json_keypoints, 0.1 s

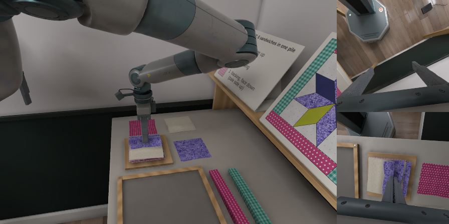R 464 -244 54, -8 -2 -100, 96 27 -9, 2. L 443 277 193, 0 0 -100, 0 100 0, 128. Base. Camera -222 -438 598, 85 13 -51, 15 -99 1
{"right": {"points": [473.7, -240.8, 173.5, 453.1, -246.6, 54.9, 474.4, -240.5, 53.0]}, "left": {"points": [443.0, 276.6, 313.4, 442.8, 350.5, 193.3, 442.9, 202.5, 193.4]}, "base": [0.0, 0.0, 0.000]}

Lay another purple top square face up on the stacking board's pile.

{"right": {"points": [472.5, -241.3, 173.8, 452.6, -246.6, 55.0, 475.6, -240.0, 53.3]}, "left": {"points": [442.7, 276.5, 313.5, 442.7, 350.5, 193.5, 442.7, 202.5, 193.5]}, "base": [0.0, 0.0, 0.001]}
